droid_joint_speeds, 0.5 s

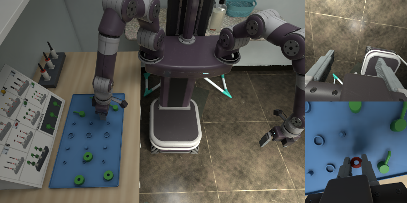R joints 31 12 38 103 -23 23 83, 349 -405 850, 0 -18 -98, -100 5 -1, 25. L joints 26 39 30 80 1 30 -27, 451 372 777, 0 0 -100, 0 -100 0, 94. Torso joints 646. Base. Camera 839 -182 1633, -59 0 -81, -1 100 1

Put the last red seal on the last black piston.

[0.78, -0.22, -0.08, 0.22, -0.14, -0.08, -0.60, 0.79, 0.00, 0.01, 0.00, -0.01, 0.00, 0.00, 0.00, 0.00, 0.000, 0.000, 0.000, 0.000]
